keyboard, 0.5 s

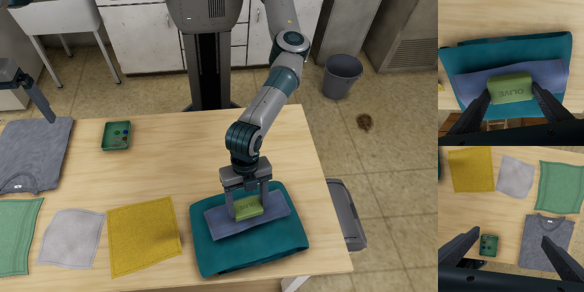R -501 552 479, 0 100 0, -100 0 -7, 128. L 63 803 348, 7 97 -23, 96 0 29, 84. Camera 917, -2 82 58, 100 2 0

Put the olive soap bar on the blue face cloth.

L> r2 z20
